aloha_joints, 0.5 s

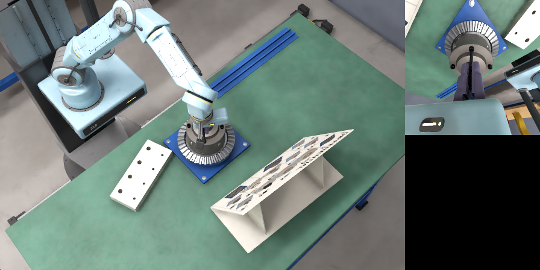R joints -45 40 -50 80 -123 -88 50, 599 156 195, -1 1 -100, -53 -85 0, 5. Torso joints 489. Base. Camera 1176 -290 1453, -39 30 -87, 66 75 -4
[-0.779, 0.700, -0.876, 1.401, -2.142, -1.542, 0.881, 0.07, 0.489, 0.000, 0.000, 0.000]

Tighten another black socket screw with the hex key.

[-0.749, 0.672, -0.816, 1.375, -2.195, -1.551, 0.546, 0.00, 0.489, 0.000, 0.000, 0.000]
